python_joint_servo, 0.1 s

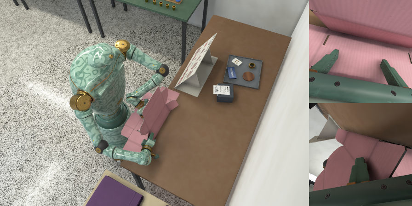R joints 44 26 -26 73 144 -115 69, 495 -123 67, -26 91 -33, -34 -41 -85, 0. L joints 86 8 -123 121 60 -128 173, 423 26 18, 80 0 -61, 0 -100 0, 100. Torso joints 258. Base. Camera 984 -718 1715, -31 42 -85, 87 48 -7
right.servo_j([0.772, 0.454, -0.452, 1.270, 2.511, -2.003, 1.201])
right.gripper.move(0.000)
left.servo_j([1.495, 0.136, -2.153, 2.111, 1.043, -2.226, 3.014])
left.gripper.move(0.100)
torso.move(0.258)
base.move(0.000, 0.000, 0.000)

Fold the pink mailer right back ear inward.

right.servo_j([0.796, 0.450, -0.476, 1.189, 2.572, -1.985, 1.280])
left.servo_j([1.493, 0.140, -2.167, 2.091, 1.024, -2.150, 2.981])
torso.move(0.257)
